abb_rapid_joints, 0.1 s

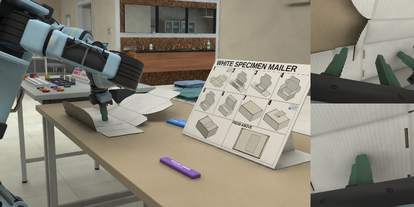R joints 91 27 -90 115 54 -79 92, 426 -38 17, 22 17 -96, -4 -98 -18, 0. L joints 127 38 -119 95 -61 54 26, 517 151 93, -7 -37 -93, -27 -89 38, 55. Torso joints 423. Base. Camera -199 -1355 331, 54 82 -17, 83 -55 0
T_ROB_R: MoveAbsJ [91.3,27.3,-89.8,115.0,54.0,-79.2,92.3], vmax, fine, tool0;
T_ROB_R: g_MoveTo 0.0;
T_ROB_L: MoveAbsJ [126.7,38.1,-119.4,94.5,-61.5,53.9,25.9], vmax, fine, tool0;
T_ROB_L: g_MoveTo 55.3;
Set_torso [423.1];
Set_base [0.0,0.0,0.0];

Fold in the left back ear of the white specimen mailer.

T_ROB_R: MoveAbsJ [90.6,27.1,-90.5,114.1,53.4,-78.6,92.1], vmax, fine, tool0;
T_ROB_L: MoveAbsJ [122.3,35.1,-115.3,82.9,-52.8,64.3,14.6], vmax, fine, tool0;
